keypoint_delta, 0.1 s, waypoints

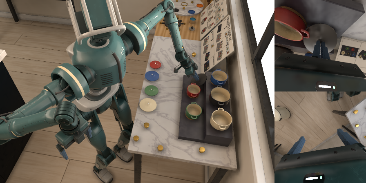R -224 836 459, 0 100 0, 63 0 78, 110. L 403 1129 1115, 60 79 -12, 19 0 98, 5. Base. Camera 1216, 1 75 66, 100 -1 0

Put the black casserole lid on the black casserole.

R500500500 L501496505497502493499502502 B500500500
